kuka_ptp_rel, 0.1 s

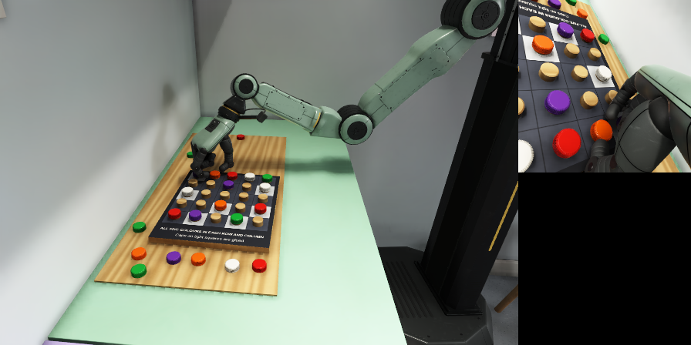R joints 0 36 80 20 -84 -31, 764 93 33, 0 0 -100, 81 58 0, 19, tips 23 29 129, 23 83 131, 8 52 88, -13 49 79. Torso joints 539. Base. Camera 673 979 527, -4 -87 -48, -100 4 1

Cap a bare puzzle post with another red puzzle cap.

PTP_REL {A1 0.71, A2 0.06, A3 0.78, A4 0.36, A5 -1.01, A6 -0.28}
GRIP(20.1)
SET_thumb({thumb_x -0.1, thumb_y -1.0, thumb_z 0.0})
SET_index({index_x 0.1, index_y 1.1, index_z 0.0})
